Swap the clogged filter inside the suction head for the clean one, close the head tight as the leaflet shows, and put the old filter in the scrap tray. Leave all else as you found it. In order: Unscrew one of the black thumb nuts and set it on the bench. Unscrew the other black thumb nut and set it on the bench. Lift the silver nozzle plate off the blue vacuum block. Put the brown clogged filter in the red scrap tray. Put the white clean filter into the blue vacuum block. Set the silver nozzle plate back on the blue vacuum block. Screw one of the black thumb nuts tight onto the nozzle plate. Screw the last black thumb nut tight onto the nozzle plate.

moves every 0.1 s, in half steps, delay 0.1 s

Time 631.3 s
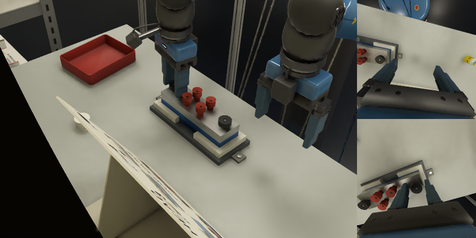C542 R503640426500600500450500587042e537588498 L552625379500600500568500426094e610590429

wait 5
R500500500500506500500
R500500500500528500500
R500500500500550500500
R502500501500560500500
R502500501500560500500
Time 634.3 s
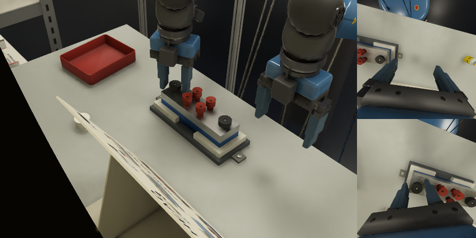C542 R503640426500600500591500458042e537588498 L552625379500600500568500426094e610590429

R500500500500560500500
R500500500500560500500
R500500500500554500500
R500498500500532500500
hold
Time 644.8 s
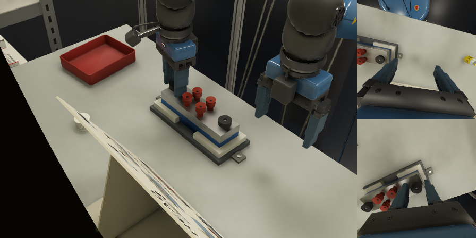C542 R503639426500600500456500590042e537588498 L552625379500600500568500426094e610590429

R500498500500560500500
R502498501500560500500
R502500501500560500500
R500500500500560500500
R500500500500560500500
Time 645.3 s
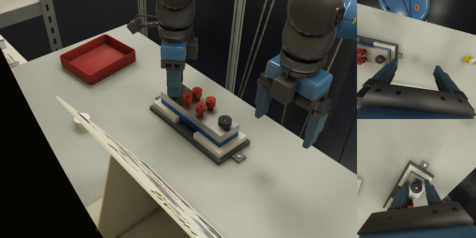C542 R503639426500600500517500599042e537589498 L552625379500600500568500426094e610590429

R499500502500560500500
R499500502500560500500
R500500500500560500500
R500500500500560500500
R500498500500560500500
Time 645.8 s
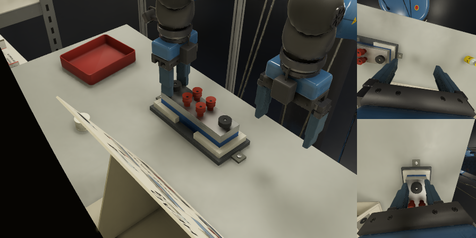C542 R503639426500600500569500573042e537589498 L552625379500600500568500426094e610590429

R500498500500560500500
R500500500500558500500
R502500501500558500500
R502500501501560498500
R500500500501560498500
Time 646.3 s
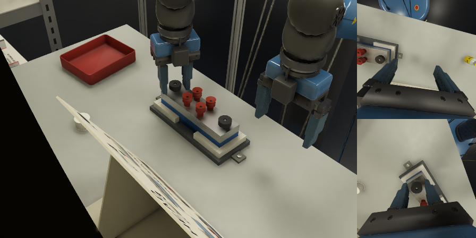C542 R503639426500600500597500523042e537589498 L552625379500600500568500426094e610590429

R500500500500560500500
R500498500500560500500
R500498500500560500500
R500500500500560500500
R500500500500560500500
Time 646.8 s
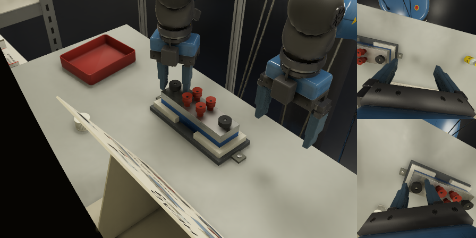C542 R503639426501600500594499466042e537589498 L552625379500600500568500426094e610590429

R500500500500560500500
R500500500500560500500
R502500501500560500500
R502500501500550500500
R500498500500526500500
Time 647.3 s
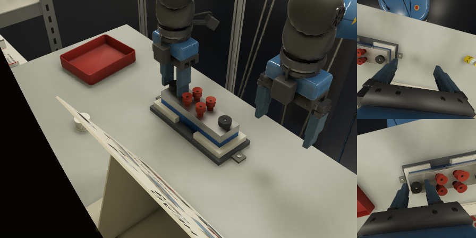C542 R503639426500600499559499420042e537589498 L552625379500600500568500426094e610590429

hold
hold
hold
R499500502
hold
R500500500
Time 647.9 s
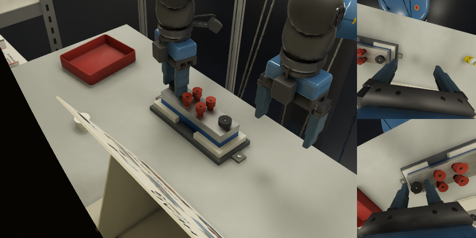C542 R503639426500600499550499413042e537589498 L552625379500600500568500426094e610590429

hold
hold
R500500500500500500495
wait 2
R500498500500500500495
hold
R502500501500500500495
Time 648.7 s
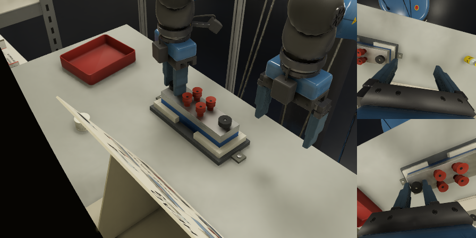C542 R503639426500600499550499413032e537589498 L552625379500600500568500426094e610590429

hold
R502500501500500500495
hold
hold
hold
R500500500500500500505
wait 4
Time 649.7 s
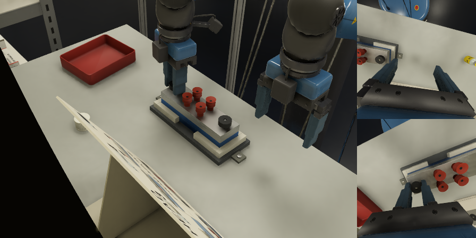C542 R503639426500600499550499413027e537589498 L552625379500600500568500426094e610590429

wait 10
R500500500500488500500
R500500500500456500500
R500500500500432500500
R500500500500424500500
R500500500500422500500
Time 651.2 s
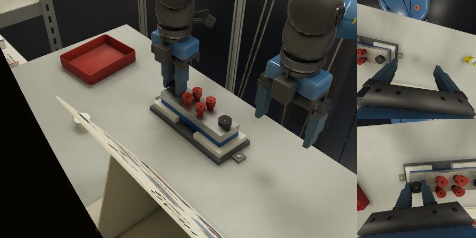C542 R503639426500600499578499437027e537589498 L552625379500600500568500426094e610590429

R500500500500422500500
R500500500500424500500
R500500500500424500500
R500500500500422500500
R500500500500422500500
